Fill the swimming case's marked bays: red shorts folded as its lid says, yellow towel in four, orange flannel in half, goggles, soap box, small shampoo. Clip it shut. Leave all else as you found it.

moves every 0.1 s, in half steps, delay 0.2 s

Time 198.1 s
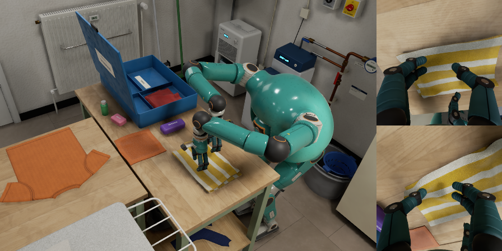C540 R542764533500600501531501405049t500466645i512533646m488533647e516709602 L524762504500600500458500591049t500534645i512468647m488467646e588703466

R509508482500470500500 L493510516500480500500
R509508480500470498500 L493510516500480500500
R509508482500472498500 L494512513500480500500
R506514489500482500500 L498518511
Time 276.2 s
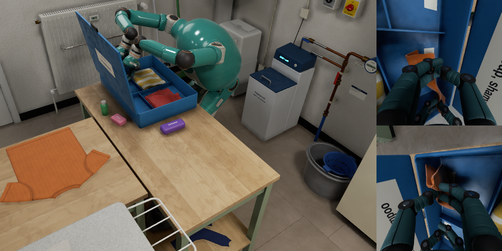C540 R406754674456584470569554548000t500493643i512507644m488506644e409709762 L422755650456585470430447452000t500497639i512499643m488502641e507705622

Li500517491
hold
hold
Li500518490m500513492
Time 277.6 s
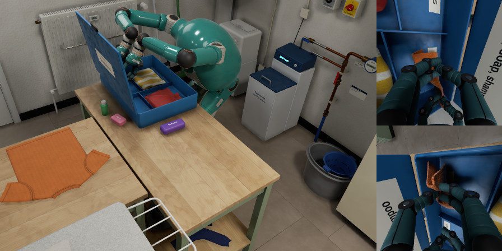C540 R406754674455584470569554548000t500493643i512507644m488506644e409708762 L426752652456585470430447452000t500502641i512493645m488498644e509702622

L519498513502500498500t500505500i500497500m500495500
L519502515502500498500t500511500i500490500m500489500
L521502516502500498500t500503500i500497500m500497500
L521502516502500498500t500510500i500490500m500490500
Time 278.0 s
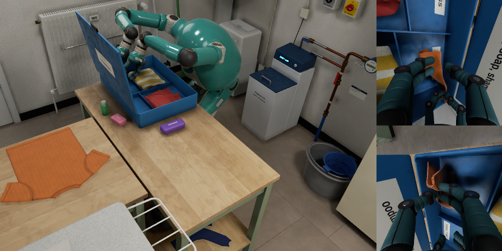C540 R406754674455584470569554548000t500493643i512507644m488506644e409708762 L430751655457585471430448451021t500520645i512482647m488482646e510702621

L519502515502500498500t500515500i500484500m500484500
L512502510502500498500t500515500i500484500m500484500
hold
hold
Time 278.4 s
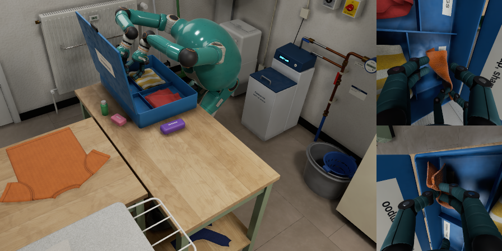C540 R406754674455584470569554548000t500493643i512507644m488506644e409708762 L434752658458586472429450451054t500536646i512465647m488465647e511701621

hold
R502490502499500492500 L507490503503500495500
R504480501499498484500 L513478506505500493500
R502476502498498480500 L516472507505500493500
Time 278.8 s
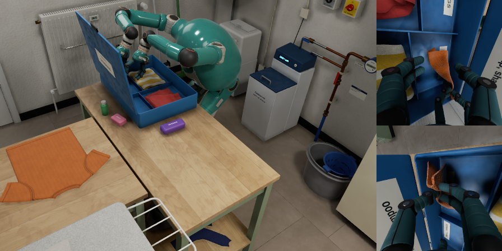C540 R406753674457585470570552548000t500493643i512507644m488506644e409708763 L435751658460587473428451450059t500538646i512462647m488462647e511701621

R503480504499498482500 L515474505505500493500
R503480504499500482500 L515474503504500491500e511480502
R502478502498500480500 L517474505504500491500
R503476504498498480500 L519476507507500493500
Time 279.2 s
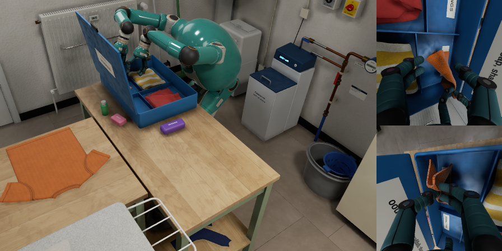C540 R408748675471591469577541548000t500493643i512507644m488506644e408708765 L439745660465591476425458449059t500538646i512462647m488462647e512698622

R503478504499498482500 L518476509507500493500
R505480503499498482500 L515476503505500493500
R507482505499498482500 L512476498503500495500
R509482506497496482500 L511476496501500496500
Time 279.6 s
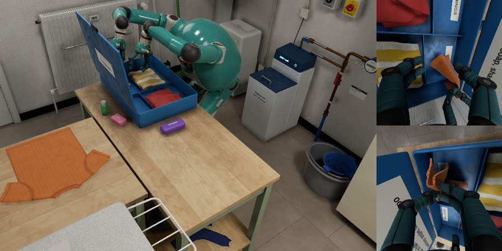C540 R409744675483593467581532549000t500493643i512507644m488506644e408707766 L442740661469593480423463447059t500538646i512462647m488462647e514695622

R509482506497496482500 L511476496501500496500
R509482504499496482500 L511476496503500495500
R509482504499496482500 L511476496503500495500
R509482503498496480500 L512476498
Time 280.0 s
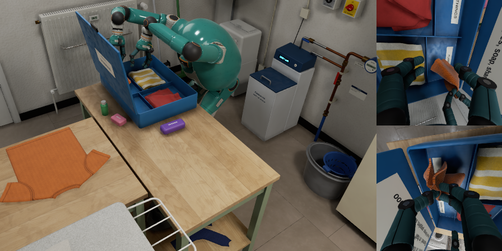C540 R411740677496594466583522551000t500493643i512507644m488506644e408708768 L445735660472594481422466447059t500538646i512462647m488462647e516693622

R507486505499496482500 L512480498502500498500
R507490503 L508488499
R502496502499500496500 L504496499502500498500
hold
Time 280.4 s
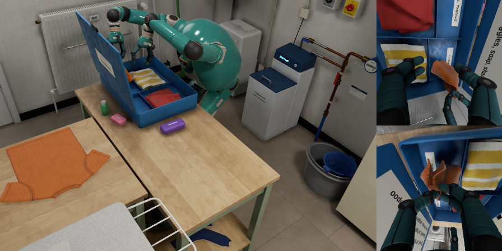C540 R413737677508593465584512553000t500493643i512507644m488506644e407709768 L447731660474595483422469446059t500538646i512462647m488462647e517692622

hold
hold
hold
hold
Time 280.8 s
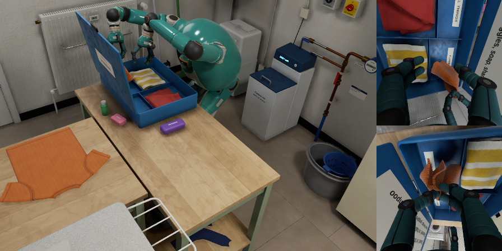C540 R413737677509593465584512553000t500493643i512507644m488506644e407709768 L447731660474595483421469446059t500538646i512462647m488462647e517692622

hold
hold
hold
hold
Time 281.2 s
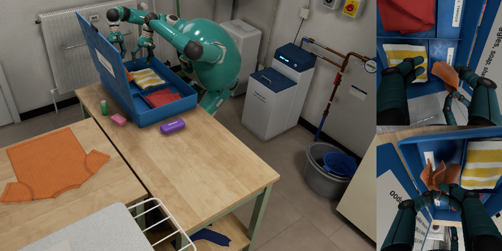C540 R413737677509593465584512553000t500493643i512507644m488506644e407709768 L447731660474595483421469446059t500538646i512462647m488462647e517692622

hold
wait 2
R506496479501502508500 L511500484
R514490457503502516500e516476456 L522498465
R521486447504504520500e523468447 L532498453
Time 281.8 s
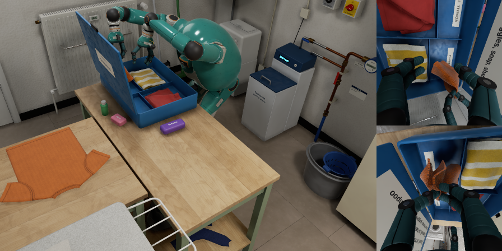C540 R413737677508593465584513552000t500493643i512507644m488506644e408708766 L447731660474595483421469446059t500538646i512462647m488462647e518692621

R518484452504504522500 L536496451
R514484455504504520500 L535494455
R514482453504504520500 L533492455
R513484451504504520500 L533492455e548502485
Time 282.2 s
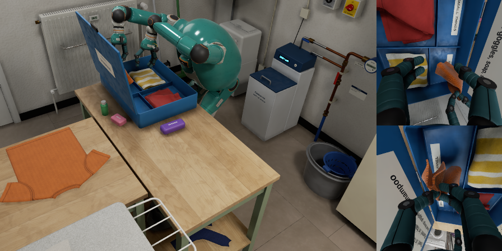C540 R416734667494594467583523551000t500493643i512507644m488506644e413702755 L454730650474595483422469446059t500538646i512462647m488462647e528694616

R514488453504504520500 L535492455
R519494458501502516500 L535494457
R521500462501500514500 L533498459
R521502460502500512500 L530498462
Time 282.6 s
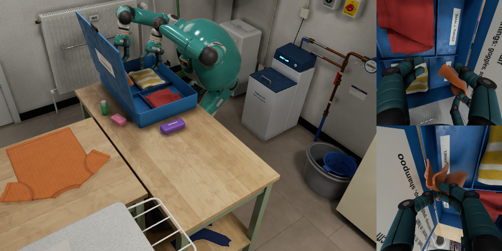C540 R419731655479593470580534550000t500493643i512507644m488506644e420698743 L462728639474595483422469446059t500538646i512462647m488462647e539695613

R521502458502502512500 L530500462
R523502457502502510500 L530502462
R523502461500500510500 L528502462
R521502462500500510500 L526502463
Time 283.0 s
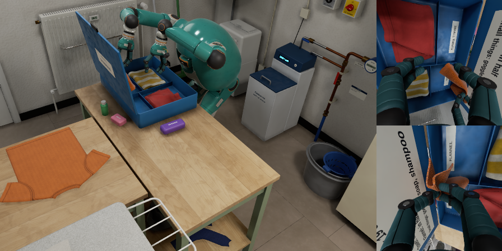C540 R423731648471592472577539550000t500493643i512507644m488506644e427697734 L468728632474595483421469446059t500538646i512462647m488462647e547698611

R521502462502500512500e542492462 L526502463
R523502459502500512500e547492459 L526502463
R523502461500500510500 L526500463
R515512473499500506500 L517500472
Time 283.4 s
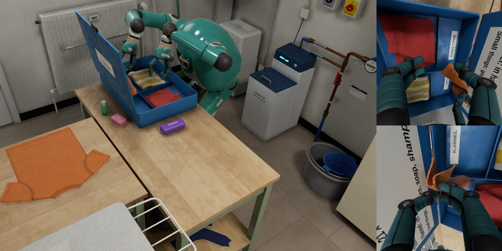C540 R428732638464589473574545550000t500493643i512507644m488506644e436696725 L474729623474595483421469446059t500538646i512462647m488462647e555700610

R508520486499500504500 L510502486
R503524493499500504500 L505504493
R503524495496500503500 L505502495
R503526495496500503500 L505502493
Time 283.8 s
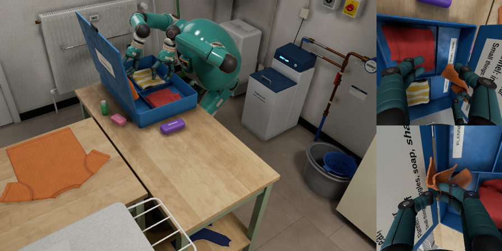C540 R431735634460588473572548550000t500493643i512507644m488506644e439698722 L477729619474595483421469446059t500538646i512462647m488462647e559701610

R502524498 L503504493
R500514498
R500506500
hold
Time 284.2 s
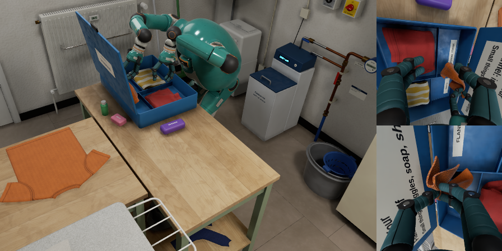C540 R431740633459587472571550549000t500493643i512507644m488506644e438700722 L478730618474595483421469446059t500538646i512462647m488462647e560702610

hold
hold
hold
hold
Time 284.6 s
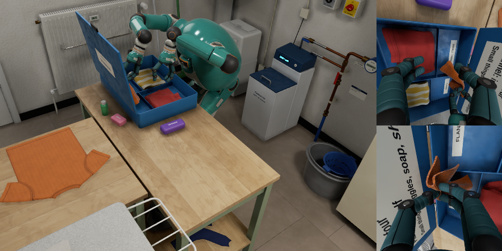C540 R431740633459587472571550549000t500493643i512507644m488506644e438700722 L478730618474595483421469446059t500538646i512462647m488462647e560702610

hold
hold
R490506512504500497500 L489502508i500501500m500501500
R482512524505500493500 L480506516t500499500
R479514530506500491500 L473508521500500498500
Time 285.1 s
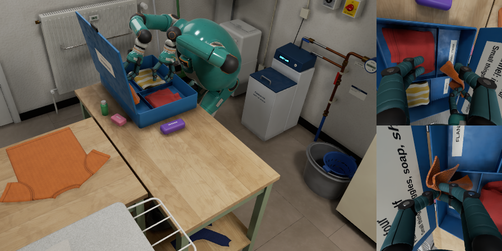C540 R430741635460588473572548550000t500493643i512507644m488506644e437700722 L477730619474595483421469446059t500538646i512463647m488463647e559701610

R481514530506500491500 L474506523e472490501
R483514530506500489500 L478506524502500498500i500501500m500501500
R485514529506500489500 L480504524t500499500
R483514530508500490500 L478506522t500496499i500503499m500503499
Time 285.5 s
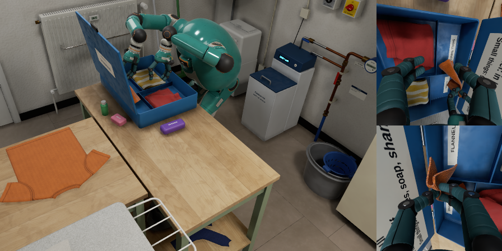C540 R426744641466591476575541552000t500493643i512507644m488506644e431702727 L472731623476596483421470446058t500538646i512463647m488463647e553700610

R483516530508500490500e481504520 L476506523t500499500i500501500m500501500
R483514530506500491500e481500520 L476506523502500500500t500496500i500503500m500503500
R481512528506500491500 L476504525502500498500t500499500i500501500m500500501
R481514528506500491500 L478504522t500501500m500501500
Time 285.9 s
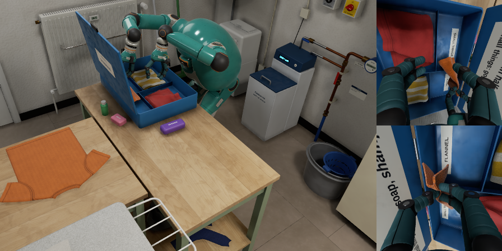C540 R423747647473594481578533553000t500493643i512507644m488506644e427703731 L467733628476596484421471446053t500535645i512465647m488465646e547699610

R481514528506500491500 L477506520t500501500
R481512528507500493500 L477508520502500500500
R482508526505500493500 L477508520502500498500
R484510523503500495500 L475506519502500498500
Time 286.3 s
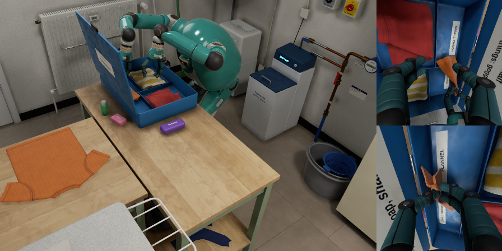C540 R419750653479597486580526555000t500493643i512507644m488506644e423705735 L462734633477596485421473446052t500535645i512466647m488466646e540699611

R484510523503500495500 L473506519t500499500i500501500m500501500
R482510526503500495500 L475508521502500498500
R482508526503500495500 L477508518e473494509
R482510526503500495500 L475508519e474492511
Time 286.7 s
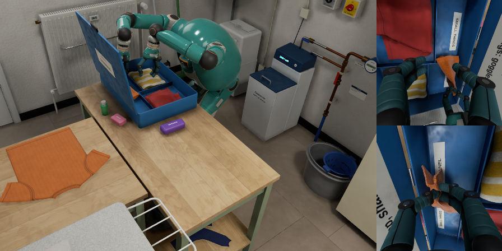C540 R415752659483598488581521555000t500493643i512507644m488506644e419707739 L456736638479597486420475445051t500535645i512466647m488467646e533699613

R484510525503500495500 L475508519502500500500t500499500i500501500
R482510526 L475510519502500498500
R482508526503500495500 L475510517502500498500
R482510526503500495500 L475510517m500501500
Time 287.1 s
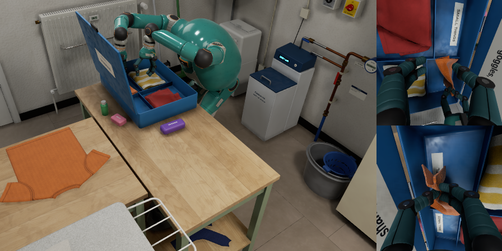C540 R412754664485598490581518556000t500493643i512507644m488506644e416708744 L451737641480597487420476445050t500534645i512467647m488467646e527698615

R482508526503500495500 L476510514502500498500
R483508528503500495500e489500526 L477510516i500501500
R483510530503500495500 L475510517
R485510527503500495500 L475510519502500500500t500496500i500503500m500503500
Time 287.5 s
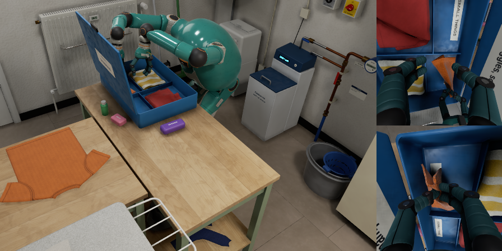C540 R408756670489599492582514556000t500493643i512507644m488506644e413710749 L446739645482598488419478445050t500534645i512467647m488467647e521698617

R484510525503500495500 L477508518502500498500t500499500i500501500m500501500
R489504516 L486504513
hold
L500500500
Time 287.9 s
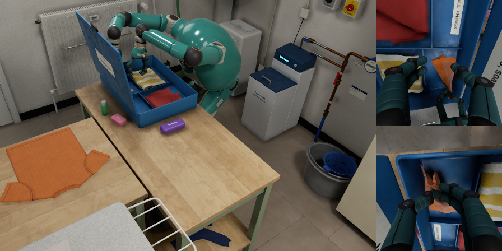C540 R405758675492599494582510556000t500493643i512507644m488506644e411711753 L441741648483598488419479445047t500532645i512469647m488469647e515699619

hold
R500500500500500502500
R500498500496500509500
R502496498490500514500
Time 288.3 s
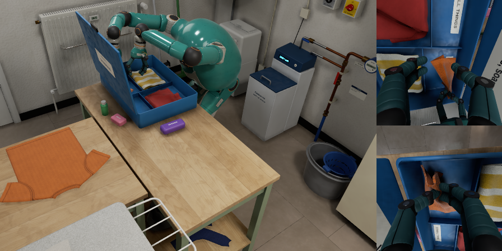C540 R405757675491599494582511557000t500493643i512507644m488506644e411710753 L441741648483598488419479445047t500533645i512469647m488469647e515699619

R502496498487500517500
R500496498487500519500
R500494498487500519500
R500494498487500519500
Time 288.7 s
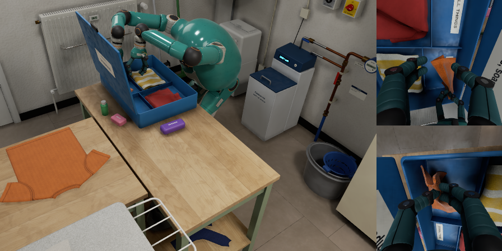C540 R405757675479597486579525555000t500493643i512507644m488506644e410710757 L441741648483598488419479445047t500533645i512469647m488469647e515699619

R502494500487500519500
R502496500487500519500e497490519
R502496498487500519500
R500496498487500517500
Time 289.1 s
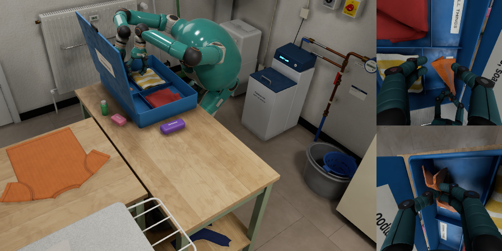C540 R405755674466591477575541552000t500493643i512507644m488506644e409708761 L441741648483598488419479445047t500533645i512469647m488469647e515699619

R498506498490500512500
R498514498495500507500
R498518498497500507500
R497518496497500507500
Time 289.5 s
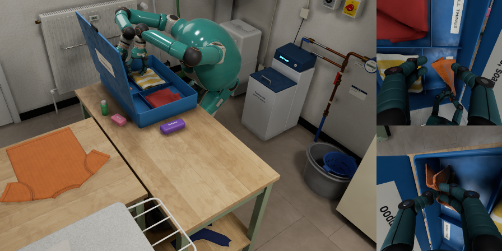C540 R404756673458586470571552549000t500493643i512507644m488506644e409709763 L441741648483598488419479445047t500533645i512469647m488469647e515699619

R496518499497500505500
R496518499497500505500
hold
R500504500
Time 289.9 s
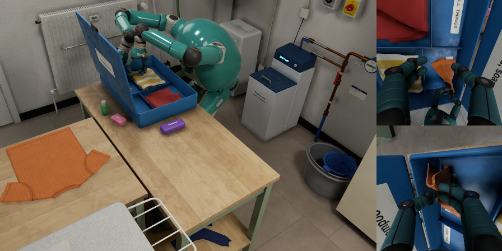C540 R403760673454583469568556547000t500493643i512507644m488506644e408711763 L441741648483598488419479445047t500533645i512469647m488469647e515699619

hold
R500500500
hold
R503506506501500496500
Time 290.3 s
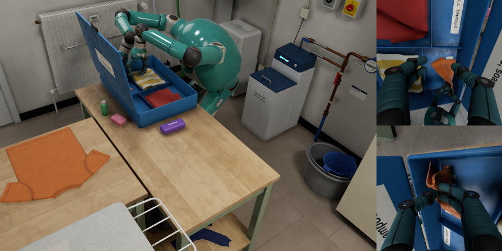C540 R403760673454583468568556547000t500493643i512507644m488506644e408711763 L441741648483598488419479445047t500533645i512469647m488469647e515699619

R506510511503500493500
R504510513505500493500
R504510513507500493500
R504510513507500493500
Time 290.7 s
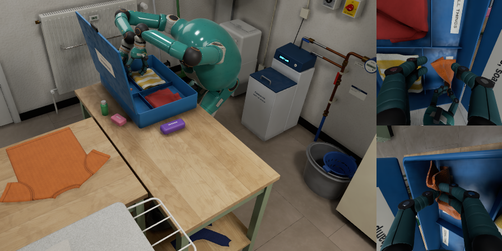C540 R404762675457585470570552548000t500493643i512507644m488506644e408711764 L441741648483598488419479445047t500533645i512469647m488469647e515699619

R507512515506500491500
R507514515506500489500
R506516513508500488500
R506514511508500488500
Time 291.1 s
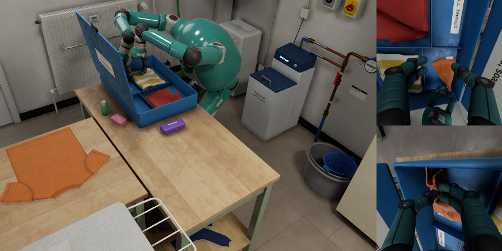C540 R406765678464590475574544551000t500493643i512507644m488506644e407712765 L441741648483598488419479445047t500533645i512469647m488469647e515699619

R508512511508500486500
R506512511510500486500
R506512511510500488500
R508514509508500488500
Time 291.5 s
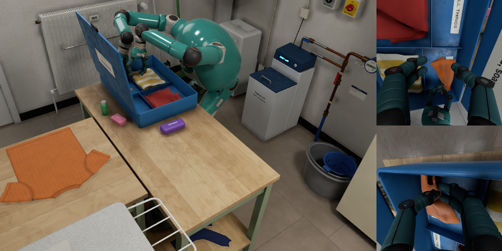C540 R407768681472594480577535553000t500493643i512507644m488506644e407714765 L441741648483598488419479445047t500533645i512469647m488469647e515699619

R510516508508500486500
R507518507510500486500
R505516505510500488500e502502489
R505514505510500488500
